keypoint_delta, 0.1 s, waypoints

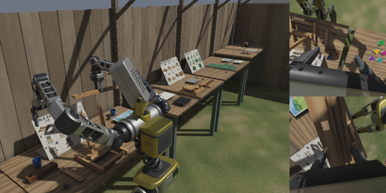R -324 596 1581, 12 98 -14, 58 -18 -79, 72. L -489 559 1067, 0 100 0, -61 0 -79, 110. Base. Camera 1036, 0 38 93, 100 0 0

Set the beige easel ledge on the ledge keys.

R467513420498497487511501525 L500500501 B500500500
